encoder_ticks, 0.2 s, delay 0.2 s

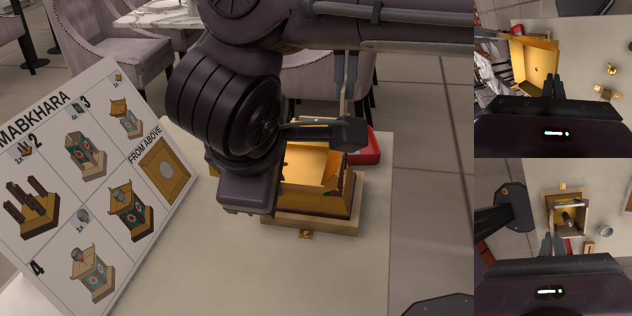R joints 137 2 -105 100 -66 44 -81, 374 73 991, 0 0 -100, 100 4 0, 5. L joints -4 114 7 99 -72 60 116, 416 358 997, 2 -62 -79, -2 78 -62, 2. Torso joints 605. Camera 297 763 1296, 31 -79 -53, -94 -32 -8
3609,2069,848,3185,1292,2548,1127,5,2005,3340,2130,3179,1231,2729,3365,2,605

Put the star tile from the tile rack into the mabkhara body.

3604,2067,842,3192,1304,2538,1136,0,2006,3338,2130,3178,1231,2731,3364,0,605
